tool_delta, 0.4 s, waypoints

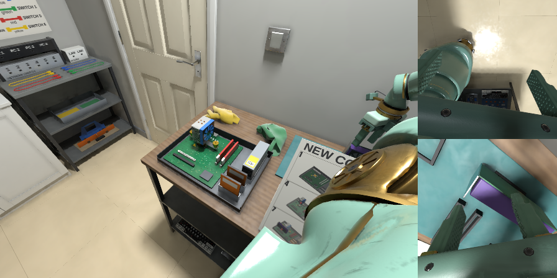R 559 437 459, 0 100 0, 97 0 24, 59. L -495 349 -306, -1 100 0, -66 -1 75, 110. Base. Head -41 43. Camera 567, 0 68 73, 100 0 0

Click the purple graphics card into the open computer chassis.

R481520506500500452500 L500500500 B500500500
